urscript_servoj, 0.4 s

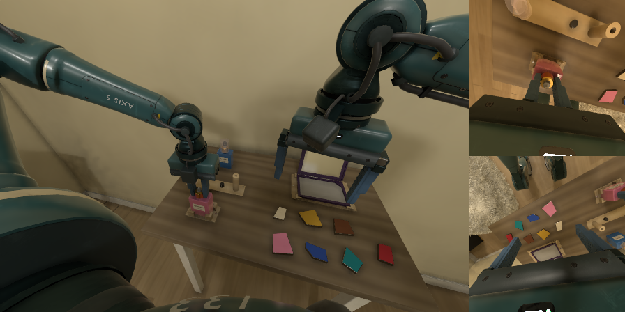R joints 107 13 -78 101 -70 101 -88, 352 14 1016, 0 0 -100, 0 100 0, 110. L joints -29 128 23 131 -72 61 71, 334 268 873, 0 0 -100, 30 -95 0, 25. Torso joints 286. Base. Camera 106 40 1228, 71 37 -60, 47 -88 0
servoj([1.8754, 0.2242, -1.3678, 1.7564, -1.2216, 1.7703, -1.5424]) # right
rq_move(0) # right
servoj([-0.5133, 2.2258, 0.4013, 2.2951, -1.2489, 1.0633, 1.2419]) # left
rq_move(198) # left
set_torso([0.286])
set_base([0.000, 0.000, 0.0000])

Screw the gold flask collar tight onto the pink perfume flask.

servoj([-0.5363, 2.1978, 0.4320, 2.2961, -1.2710, 1.0905, 0.8797]) # left
rq_move(213) # left
